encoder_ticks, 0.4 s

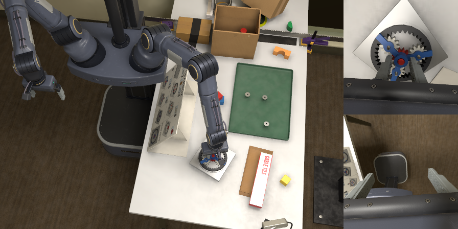R joints -14 11 5 95 -20 81 24, 409 -176 439, 0 0 -100, 0 -100 0, 110. L joints 35 52 -8 82 -16 34 -10, 438 494 53, 0 0 -100, 29 -96 0, 35. Torso joints 585. Base. Camera 1100 453 1792, -44 -9 -90, -13 99 -4
1891,2176,2107,3133,1818,2967,2316,110,2446,2644,1957,2984,1865,2431,1934,35,585,0,0,2048

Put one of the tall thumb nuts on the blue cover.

1890,2176,2107,3133,1818,2967,2316,110,2455,2595,1953,3002,1879,2456,1942,35,585,0,0,2048
